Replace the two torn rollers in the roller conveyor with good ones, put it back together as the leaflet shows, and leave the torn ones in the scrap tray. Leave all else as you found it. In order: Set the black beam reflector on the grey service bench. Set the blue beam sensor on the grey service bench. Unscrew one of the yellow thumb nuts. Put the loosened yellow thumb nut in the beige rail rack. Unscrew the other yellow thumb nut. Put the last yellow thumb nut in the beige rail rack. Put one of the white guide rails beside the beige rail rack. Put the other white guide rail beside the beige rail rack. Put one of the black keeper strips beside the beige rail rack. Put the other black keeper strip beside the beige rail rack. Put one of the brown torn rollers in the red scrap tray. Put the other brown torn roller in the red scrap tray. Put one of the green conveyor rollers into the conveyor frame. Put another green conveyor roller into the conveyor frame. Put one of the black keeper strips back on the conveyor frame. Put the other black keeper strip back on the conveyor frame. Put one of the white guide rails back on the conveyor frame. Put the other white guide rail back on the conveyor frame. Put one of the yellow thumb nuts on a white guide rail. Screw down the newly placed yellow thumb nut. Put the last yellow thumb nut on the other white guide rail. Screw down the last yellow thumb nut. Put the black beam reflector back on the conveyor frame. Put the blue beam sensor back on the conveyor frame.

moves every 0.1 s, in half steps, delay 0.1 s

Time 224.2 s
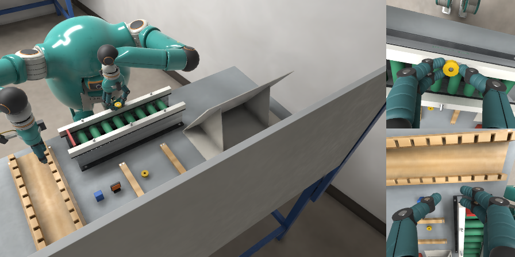C549 R388698396500600500444500583031t500475645i512524646m488524646e320657422 L435712470500600500573500568022t500522646i512483646m488483646e504672493

L500500500500394500500t500504500i500495501e505444519
L500500500499382498500t500502501
L501500502500382500500i500498501e500470513
L500498500500382500500
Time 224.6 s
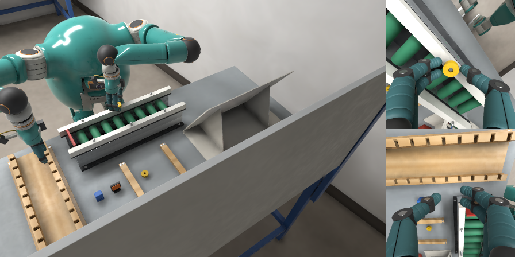C549 R388698396500600500444500583031t500475645i512524646m488524646e320657422 L435712470500600500505500600031t500525646i512478646m488477646e504664496

L500500500500382500500i500499500m500499500
L500500500499382498500i500499500e498468511
L500500500499382498500
L500500500500384500500e499480509
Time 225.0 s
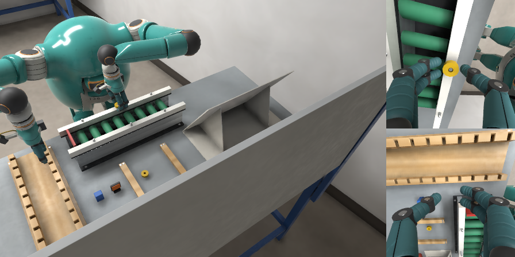C549 R389698396500600500444500583031t500475645i512524646m488524646e320657422 L435712470500600500425501566032t500525646i512477647m488476646e504657498

L500500500500386500500
L500498500500384500500
L500500500500382500500
L500500500501382497500e492466512
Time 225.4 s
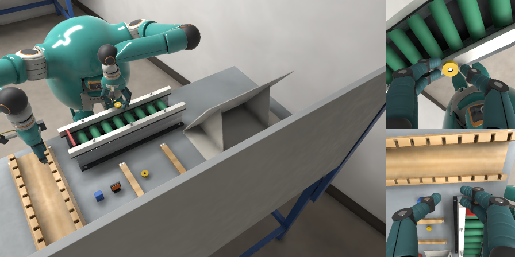C549 R389698396500600500444500583031t500475645i512524646m488524646e320657422 L435712470500600500401500484032t500525646i512476647m488476646e503652500

L500500500501382497500
L500498500499382498500
L500500500500382500500
L500500500500382500500e488466515
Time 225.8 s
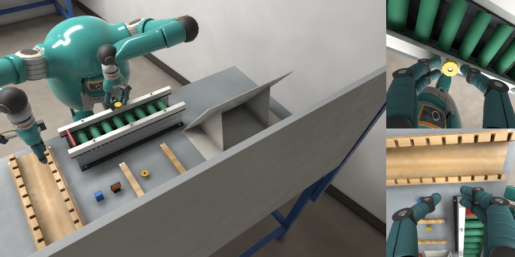C549 R388698396500600500444500583031t500475645i512524646m488524646e320657422 L435712470500600500451500413032t500525646i512476647m488476646e501646503

L500500500499382498500
L500498500499382498500
L500500500500382500500e484466514
L502500499500382500500
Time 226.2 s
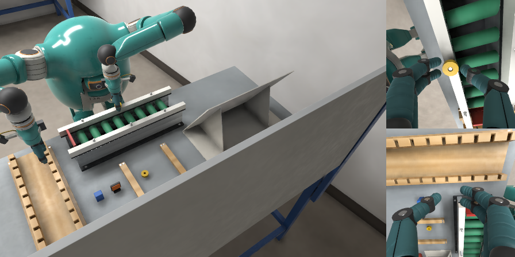C549 R388698396500600500444500583031t500475645i512524646m488524646e320657422 L435712470500600500547500412032t500525646i512476647m488476646e498636507

L500500500502382499500t500494500i500505500m500504500
L500500500501382497500e476464515
L500498500499380498500t500494500i500505500m500504500
L500498500499382498500t500499500i500505500m500504500
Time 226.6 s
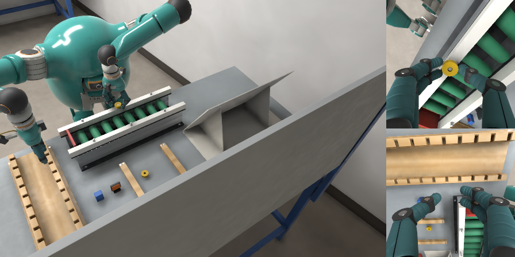C549 R389698396500600500444500583031t500475645i512524646m488524646e320657422 L435712470500600500596500471024t500521646i512480647m488479646e494631509

L500500500500400500500i500504500m500504500
L500500500500446500500t500496499i500501500m500501500
L500500500500484500500t500487495i500507497m500505498
Lt500484494i500509496m500507497
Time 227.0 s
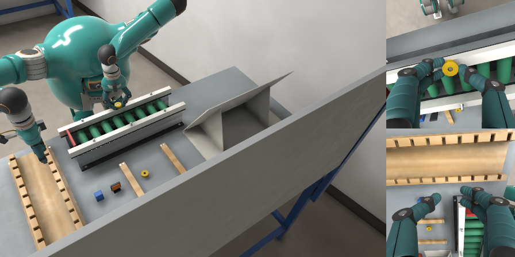C549 R388698396500600500444500583031t500475645i512524646m488524646e320657422 L435712470500600500596500528021t500520646i512482647m488482646e490625512

Lt500488495i500508497m500505498
L498498501500520500500t500485494i500511496m500507497
L498498501500566500500t500483493i500513495m500509497e514516493
L498500501501604502500t500481492i500515494m500510496e533544479
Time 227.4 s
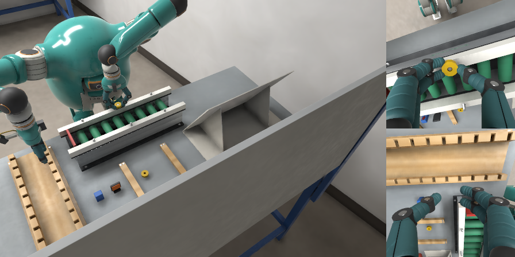C549 R389698396500600500444500583031t500475645i512524646m488524646e320657422 L435712470500600500599500516018t500518645i512482646m488484645e490626512

L498498501501618502500t500480491i500516494m500511496
L498498501501620502500t500478491i500517494m500511496
L498498501500620500500
L499498503501618502500t500479491
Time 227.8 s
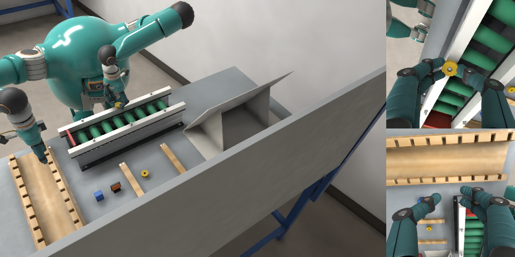C549 R389698396500600500444500583031t500475645i512524646m488524646e320657422 L435712470500600500576500435017t500518645i512482646m488484645e497635507

L499498503501618502500
L499498503501620502500e514532486
L499500503500620500500
L501500502498620501500
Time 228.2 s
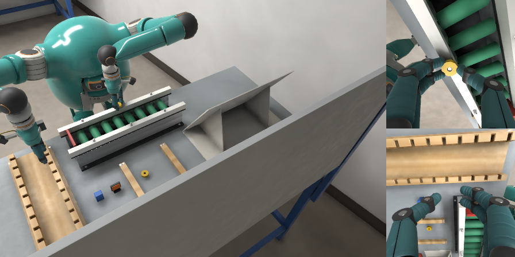C549 R388698396501600500444501583031t500475645i512524646m488524646e320657422 L435712470500600500485500401017t500518645i512482647m488484645e501644503

L501498502501618502500e512528491
L503498501501618502500
L503500501500618500500
L503498501500618500500
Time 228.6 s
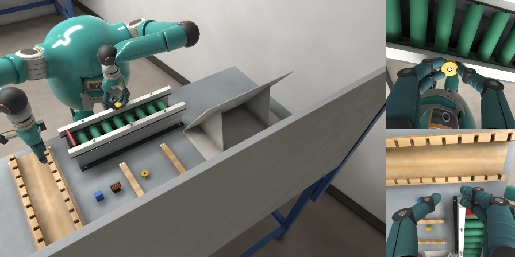C549 R388698396500600500444500583031t500475645i512524646m488524646e320657422 L435712470500600500420500441017t500518645i512482647m488484645e503650501

L502498499501618502500e505528490
L502498499501618502500e505516496
L504498499498616501500e503514497
L501498497498614501500
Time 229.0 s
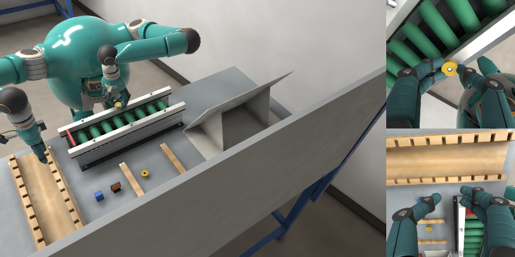C549 R388698396500600500444500583031t500475645i512524646m488524646e320657422 L435712470500600500403500525017t500518645i512482647m488484645e504656499

L501498497501616502500e503526490
L501498497501618502500
L500498496498618501500
L500498496498618501500e498526490
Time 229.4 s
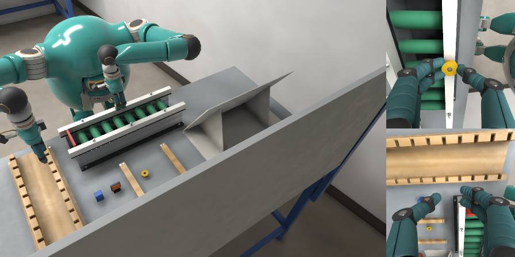C549 R389698396500600500444501583031t500475645i512524646m488524646e320657422 L435713471500600500458500591017t500518645i512483647m488484645e504661497

L499498496501618502500
L499498496501618502500
L499498496501620502500e497524491
L497498497498606501500t500486495i500511496m500507498
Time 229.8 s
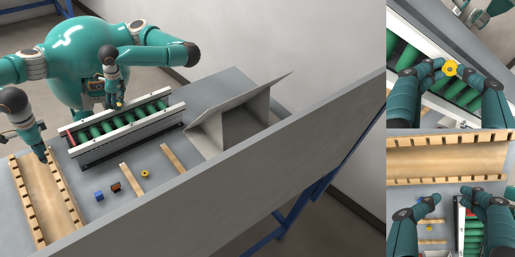C549 R389698396500600500444500583031t500475645i512524646m488524646e320657422 L435713470500600500544500590016t500518645i512483647m488486645e505668495

L495498498498560501500t500497499i500503499m500501500
Lt500501500i500499500m500497500
Lt500502500i500498500m500496500
Lt500502499i500497500m500495500
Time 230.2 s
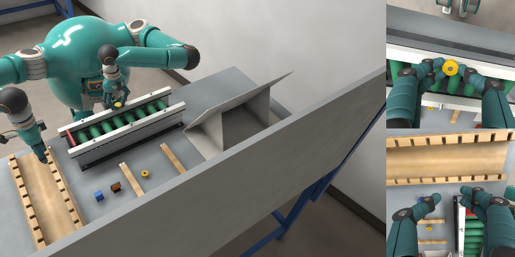C549 R389698396500600500444500583031t500475645i512524646m488524646e320657422 L435712470500600500574500567020t500521646i512482647m488484645e504671494

L498500501t500504499i500494500m500494500
Lt500506499i500493500m500492501
hold
Lt500503500
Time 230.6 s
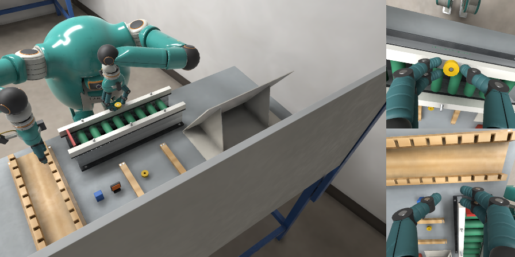C549 R388698396500600500444500583031t500475645i512524646m488524646e320657422 L435712470500600500574500567033t500526645i512476647m488477646e504671494

hold
hold
Lt500499500
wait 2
L501482497500498500500
L502464495500490500500
L507466485500466500500
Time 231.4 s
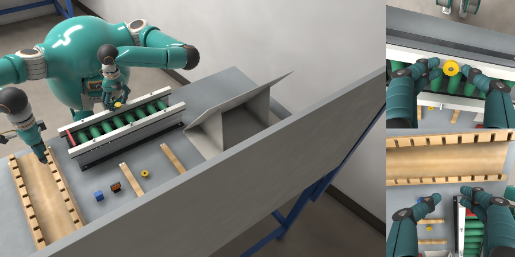C549 R389698396500600500444500583031t500475645i512524646m488524646e320657422 L435711470500600500574500568036t500527645i512474647m488475646e504670494

L513478472502442499500e500456513
L520488461502420499500e501448519
L524494455499408498500e499462513
L525500452499404498500e498480507
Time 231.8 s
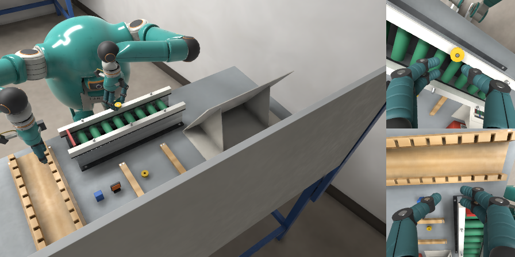C549 R388698396500600500444500583031t500475645i512524646m488524646e320657422 L438705464500600501541499591036t500527645i512474647m488475646e504661496

L523502453497402499500e497486503
L523502453497402499500e497486503
L523504453499402498500
L523506453500402500500
